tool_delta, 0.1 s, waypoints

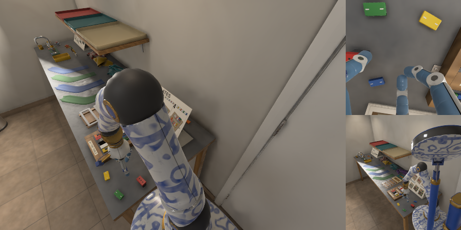R -226 653 352, -1 100 0, -40 -1 92, 39, tips 0 -64 147, 8 5 147, -9 3 146. Base. Head -39 45. Camera 743, 0 70 71, 100 0 0

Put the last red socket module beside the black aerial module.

R483464511500499475501t500500500i500500500m500500500 B500500500
